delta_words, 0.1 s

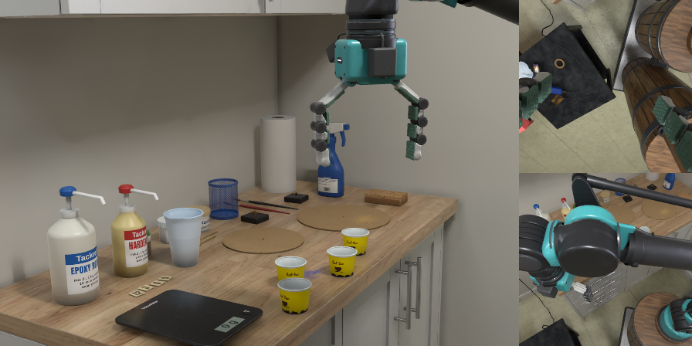R 143 188 914, 0 100 0, 97 0 24, 116. Camera 525, 0 21 98, 100 2 0

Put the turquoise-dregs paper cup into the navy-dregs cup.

R right 0
